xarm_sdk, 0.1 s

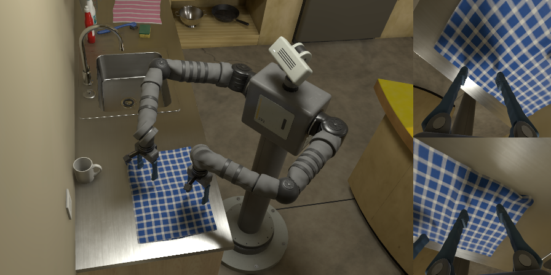R 578 -293 68, -2 0 -100, -1 -100 0, 72. L 519 -58 65, 1 1 -100, -1 -100 -1, 72. Camera 1343 523 1567, -55 -38 -75, -64 76 8
right.set_servo_cartesian([577.5, -292.7, 68.5, 179.9, 1.0, -0.8])
right.set_gripper_position(493)
left.set_servo_cartesian([519.1, -58.3, 65.0, -179.6, -0.7, -0.4])
left.set_gripper_position(496)

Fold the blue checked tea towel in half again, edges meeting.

right.set_servo_cartesian([642.3, -269.2, 57.5, 179.4, 0.1, -25.8])
left.set_servo_cartesian([466.0, -94.3, 56.0, -179.9, -0.1, -25.9])
